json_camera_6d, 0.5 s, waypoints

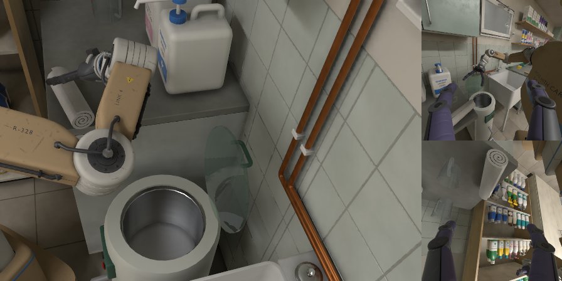R -317 -174 970, -65 -12 75, -68 53 -50, 126, tips 0 -74 146, 0 74 147. L -650 -352 806, 89 44 -12, -38 58 -72, 126, tips 0 75 146, 0 -74 147. Camera 1772, 12 -64 -76
{"right": {"position": [-0.317, -0.174, 0.970], "rotation": [0.341, 0.838, 0.425, -0.682, 0.532, -0.502], "gripper": 0.126, "thumb": [0.000, -0.074, 0.146], "index": [0.000, 0.074, 0.147]}, "left": {"position": [-0.650, -0.352, 0.806], "rotation": [0.243, -0.687, -0.685, -0.383, 0.581, -0.718], "gripper": 0.126, "thumb": [0.000, 0.075, 0.146], "index": [0.000, -0.074, 0.147]}}

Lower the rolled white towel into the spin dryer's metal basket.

{"right": {"position": [-0.323, -0.139, 1.013], "rotation": [0.341, 0.839, 0.425, -0.682, 0.532, -0.502], "gripper": 0.126, "thumb": [0.000, -0.074, 0.146], "index": [0.000, 0.074, 0.147]}, "left": {"position": [-0.657, -0.317, 0.849], "rotation": [0.244, -0.687, -0.684, -0.384, 0.579, -0.719], "gripper": 0.126, "thumb": [0.000, 0.075, 0.146], "index": [0.000, -0.074, 0.147]}}
